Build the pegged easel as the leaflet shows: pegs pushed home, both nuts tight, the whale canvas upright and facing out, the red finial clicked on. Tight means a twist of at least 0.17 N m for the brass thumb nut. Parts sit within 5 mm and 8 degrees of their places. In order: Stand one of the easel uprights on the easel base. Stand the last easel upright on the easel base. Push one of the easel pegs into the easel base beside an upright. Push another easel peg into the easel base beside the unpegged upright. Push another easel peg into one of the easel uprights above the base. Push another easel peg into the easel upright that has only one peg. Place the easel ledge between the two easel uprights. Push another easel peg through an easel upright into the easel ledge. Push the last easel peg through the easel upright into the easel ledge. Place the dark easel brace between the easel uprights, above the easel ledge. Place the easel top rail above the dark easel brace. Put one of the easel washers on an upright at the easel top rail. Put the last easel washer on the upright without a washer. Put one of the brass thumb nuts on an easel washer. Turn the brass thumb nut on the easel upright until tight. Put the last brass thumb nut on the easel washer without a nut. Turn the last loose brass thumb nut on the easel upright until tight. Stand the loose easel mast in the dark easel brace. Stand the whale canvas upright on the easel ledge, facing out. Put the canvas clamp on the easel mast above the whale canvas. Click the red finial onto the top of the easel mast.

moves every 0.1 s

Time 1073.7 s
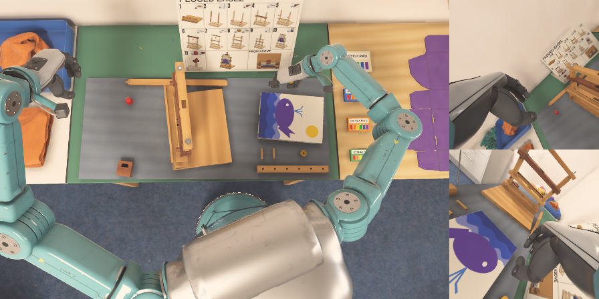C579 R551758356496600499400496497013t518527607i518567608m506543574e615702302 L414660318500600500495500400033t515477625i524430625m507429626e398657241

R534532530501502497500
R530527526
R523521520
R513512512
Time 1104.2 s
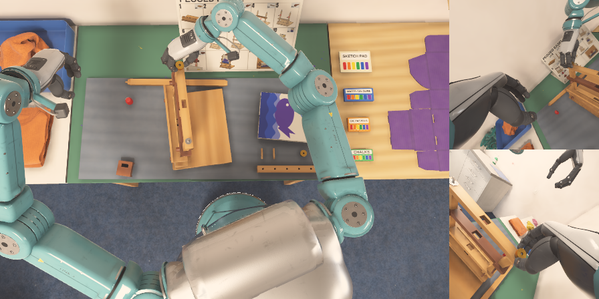C579 R468704351479598498406479471017t514532623i524564625m507564624e554680321 L414660318500600500495500400033t515477625i524430625m507429626e398657241

R501500499490545499500t502514496m499494498
R501500499490546499500t503516495i498491498m499493498
R499500499490545499500t503518493i498490497m499492497
R499500499490545499500t504520493i498489497m500491497
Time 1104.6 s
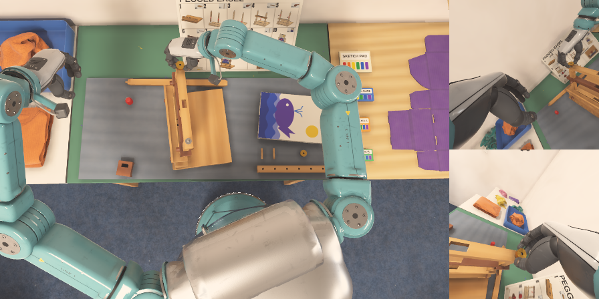C579 R468704350480598497408482536016t514532624i524563625m506564624e567677322 L414660318500600500495500400033t515477625i524430625m507429626e398657241

R500500499490545500500
R500500500490548499500t503521493i498488496m500490496
R499500500489552498500
R498500500488555498500
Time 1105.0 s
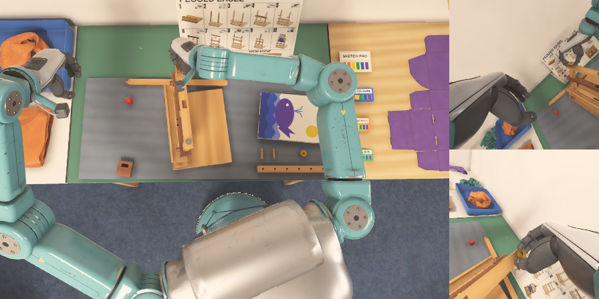C579 R468704350480598497461495592016t515532624i524563625m506563624e562671321 L414660318500600500495500400033t515477625i524430625m507429626e398657241

R499500500488557498500
R499500500488557498500
R499500500488556498500t503519494i499489497m499491497e445491480
R499500499491542498500t501509498i499495499m500496499
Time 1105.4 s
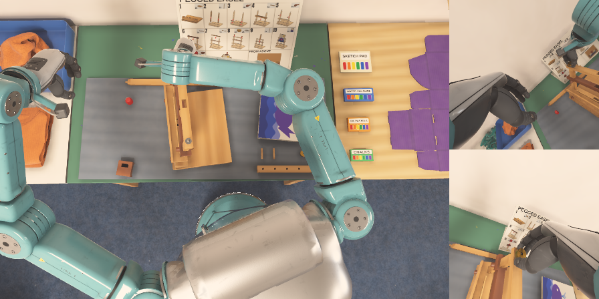C579 R467704350479598497538511592016t514532624i524563625m506563624e541667316 L414660318500600500495500400033t515477625i524430625m507429626e398657241

R500500499495523499500t500499500i500501500m500501500
R501500499501493500500
R501500500507465501500t500499500i500502500m500502500
R501500500511449501500t500499500i500502500m500502500e550505519
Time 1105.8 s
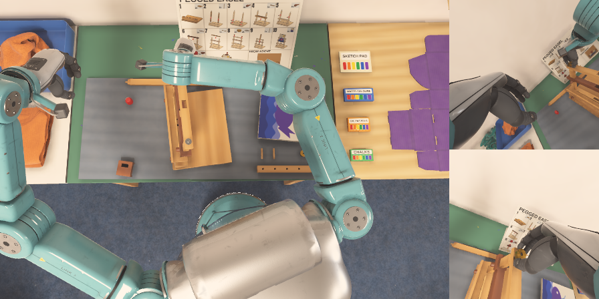C579 R467704350479598497518507598021t515529624i524565625m506565625e542667316 L414660318500600500495500400033t515477625i524430625m507429626e398657241

R501501500512445502500t500497500i500504500m500504500
R501501500512444502500t500494500i500504500m500505500e551510512
R501501500511443502500t500495500m500503501
R500500501511446502500
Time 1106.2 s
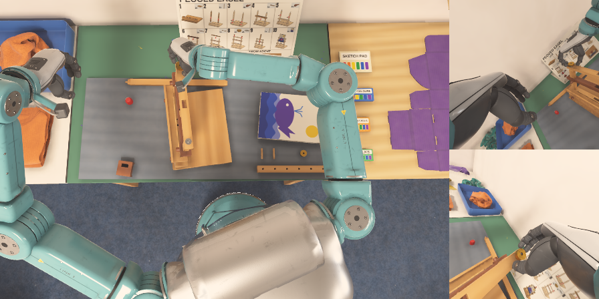C579 R468704350480598497442491581030t514524624i524569625m506570625e562670321 L414660318500600500495500400033t515477625i524430625m507429626e398657240

R500501501510450502500t501499500
R500500501509453503500
R500499501509454503500
R500499502509455502500
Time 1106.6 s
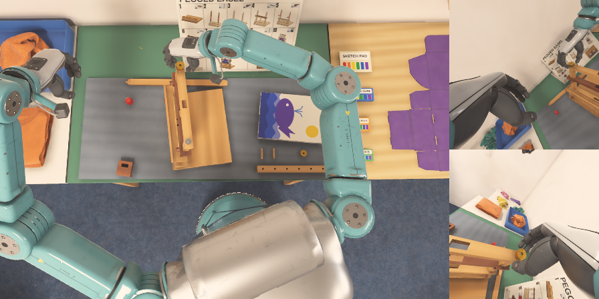C579 R468704350480598497408482534031t515524624i524569625m506570626e567678322 L414660318500600500495500400033t515477625i524430625m507429626e398657241

R499500501510454502500
R499500501511453502500
R499500500509460502500t500506500i500495500m500495500e459501494
R499500499505475501500t500511500
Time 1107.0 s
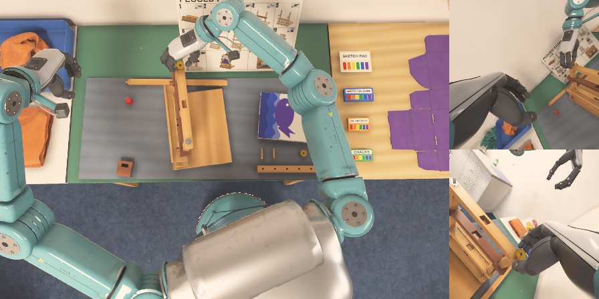C579 R467704350478598497408478466026t515526624i524567626m506567626e553681321 L414660318500600500495500400033t515477625i524430625m507429626e398657241

R500501500500500499500t500505500i500495500m500494500
R501499501495526498500t500499500i500494500m500494500
R502500500492542498500t500502499i500498499m500498499
R501500499491547499500t501513497i499496499m500496498
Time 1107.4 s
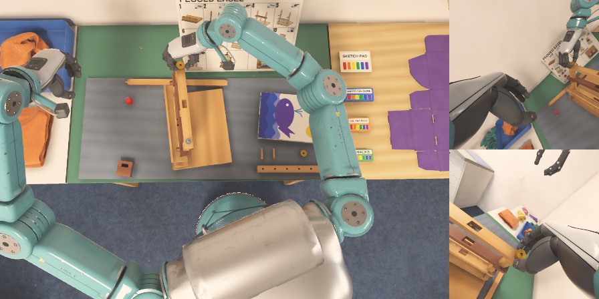C579 R468704350480598498402480504019t515529624i524563625m506564626e560682322 L414660318500600500495500400033t515477625i524430625m507429626e398657241

R500500499490547499500t502521494i498492497m500492496
R500500499490547500500t503523492i498489496m499489495
R500500499490547500500m499488495e500492500
R500500499490548499500t502522492i498488496
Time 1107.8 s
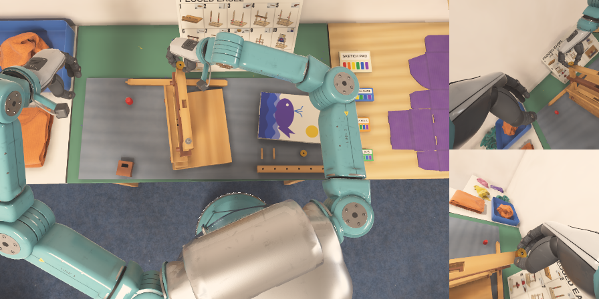C579 R468704350480598497421485560016t515533624i524563625m506564625e566679322 L414660318500600500495500400033t515477625i524430625m507429626e398657241

R499499500489552499500m500488495
R499499500488555498500
R499499500488556498500e456482491
R499499500488556498500
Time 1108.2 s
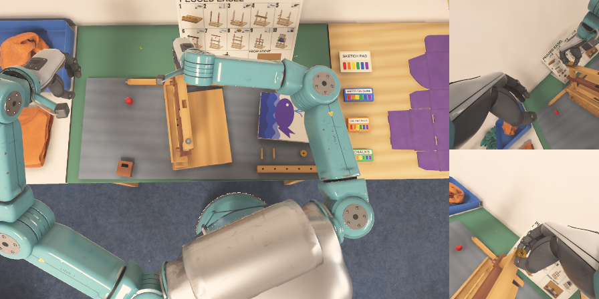C579 R467704350479598497495502600016t515532624i524563625m506564625e553674320 L414660318500600500495500400033t515477625i524430625m507429626e398657241

R499499500488556498500e447484481
R500499499490547498500t501512496i499493498m500493497
R500499499495529498500t500501500i500499500m500499500e471491485
R500500500500503500500t500499500i500501500m500501500e498492498
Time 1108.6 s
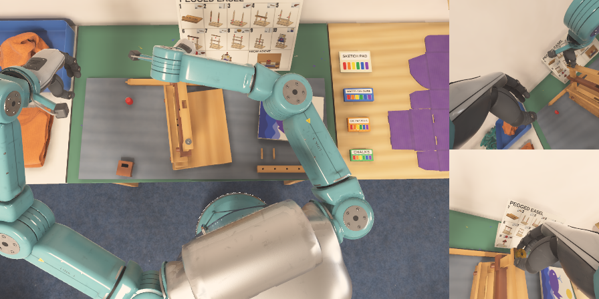C579 R467704350480598497548513587018t514531624i524563625m506564625e535669313 L414660318500600500495500400033t515477625i524430625m507429626e398657241

R501500500506473501500t500499500i500502500m500502500e530494512
R502500500510453501500t500499500i500503500m500502500
R502501500511445502500t500498500i500503500m500503500
R501502500511443502500t500494500i500505500m500505500
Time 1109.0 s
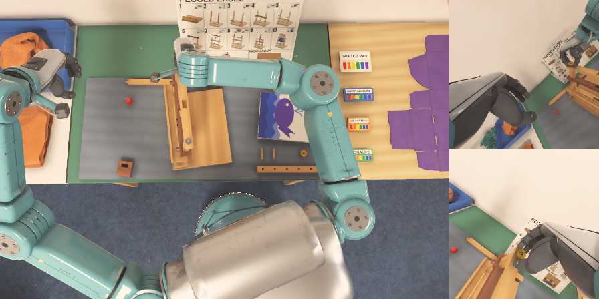C579 R468704350480598497485500599023t515529624i524567625m506567626e551669319 L414660318500600500495500400033t515477625i524430625m507429626e398657241

R500500501512443502500m500503500
R500499500512445502500i500502500
R501500500511447503500
R501500501510450503500
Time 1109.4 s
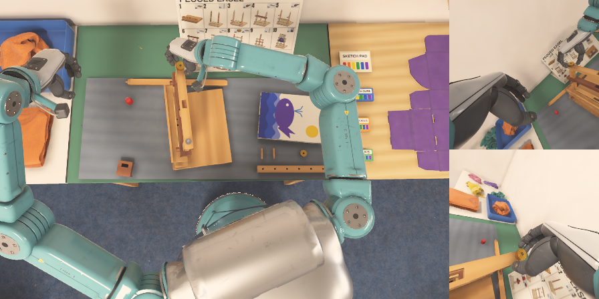C579 R468704350480598497426487566031t515524624i524570625m506570626e565676322 L414660318500600500495500400033t515477625i524430625m507429626e398657241

R500500502510452503500
R499500501510453502500
R499500501510453502500
R500500501510452502500
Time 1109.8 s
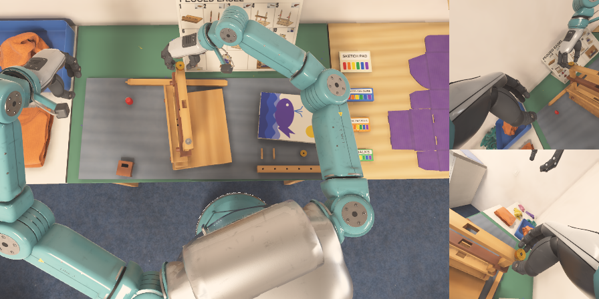C579 R468704350479598497402479495031t515523624i524570625m506570626e562682322 L414660318500600500495500400033t515477625i524430625m507429626e398657241

R500500501509458502500t501506500i500495500m500495500
R499500499506474501500i500490500
R499500499503488500500t500506500i500495500m500494500
Rt500505500i500495500m500494500
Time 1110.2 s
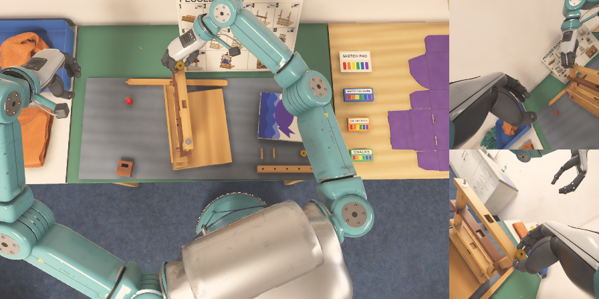C579 R467704350479598497410479461021t515528625i524564626m506564626e550680320 L414660318500600500495500400033t515477625i524430625m507429626e398657241

Rt500500499i499500500m500495500
Rt501508498i499494499m500497499
Rt501515495i498491497m500495496
Rt501517495i499491497m500494496
Rt501517495i498490497m500493497
R501500501
hold
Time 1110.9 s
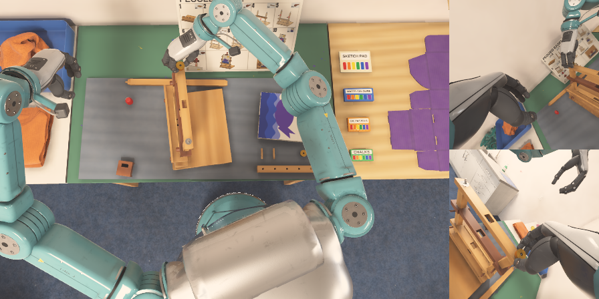C579 R468704350479598497410479461017t514530624i524562626m506562625e549680320 L414660318500600500495500400033t515477625i524430625m507429626e398657241

Rt503516495
R501500501
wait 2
R501500501497519499500t502518494i498488496m499492496
R501500501493537499500t502517495i498489496m499492497e543508509
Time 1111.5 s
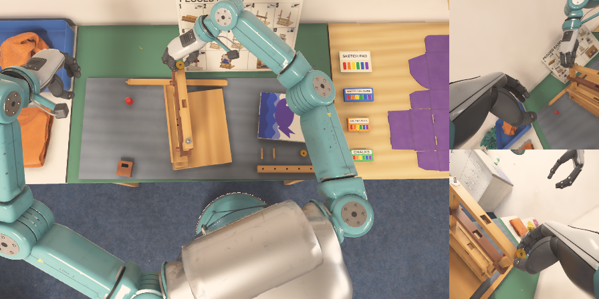C579 R468704351480598498405480478017t515530624i524563626m506562625e553681320 L414660318500600500495500400033t515477625i524430625m507429626e398657241

R501500499490545499500
R501500499490546499500t503519494i498488496m500492497
R500499499490546499500t503521493i498487496m500490496
R500500499490546500500t503522493i498486496
